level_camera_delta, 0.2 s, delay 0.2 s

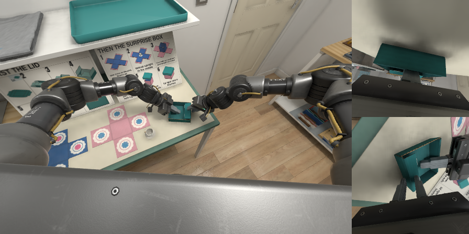R 85 586 408, -50 81 29, -84 -54 5, 22. L 11 612 410, 72 69 -5, 7 0 100, 0. Base. Head 3 59. Camera 635, 0 85 52, 100 0 0

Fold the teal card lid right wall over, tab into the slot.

R496508502498500479499 L498509499499500502501 B500500500 E499500
